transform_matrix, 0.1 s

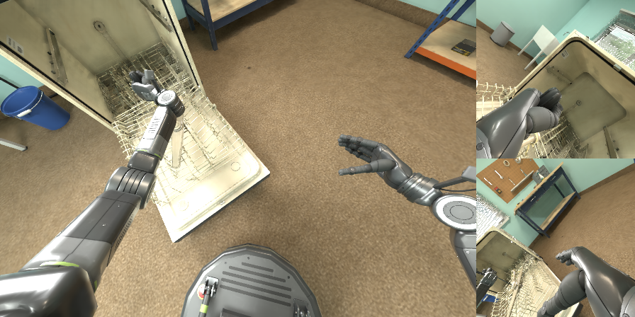R 561 -191 375, 10 97 -24, 98 -14 -15, 96, tips 15 -12 123, 21 106 124, 4 106 125, -13 107 122, -28 104 102. L 810 534 401, 92 39 -7, 39 -92 0, 0, tips 36 -75 95, 20 -41 68, 5 -40 67, -10 -39 62, -20 -30 63. Camera 329 18 800, 38 17 -91, 18 -98 -11
right matrix: 0.178 0.978 0.105 0.561 0.215 -0.143 0.966 -0.191 0.960 -0.150 -0.236 0.375; gripper: 0.096; thumb: 0.015 -0.012 0.123; index: 0.021 0.106 0.124; middle: 0.004 0.106 0.125; ring: -0.013 0.107 0.122; little: -0.028 0.104 0.102
left matrix: 0.059 0.389 0.919 0.810 0.029 -0.921 0.388 0.534 0.998 0.004 -0.065 0.401; gripper: 0.000; thumb: 0.036 -0.075 0.095; index: 0.020 -0.041 0.068; middle: 0.005 -0.040 0.067; ring: -0.010 -0.039 0.062; little: -0.020 -0.030 0.063

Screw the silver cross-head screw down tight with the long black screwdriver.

right matrix: 0.179 0.978 0.105 0.561 0.214 -0.143 0.966 -0.191 0.960 -0.150 -0.235 0.375
left matrix: 0.042 0.603 0.797 0.794 0.040 -0.798 0.601 0.550 0.998 0.007 -0.058 0.399; thumb: 0.033 -0.083 0.087; index: 0.020 -0.041 0.060; middle: 0.005 -0.042 0.063; ring: -0.010 -0.041 0.059; little: -0.020 -0.030 0.064
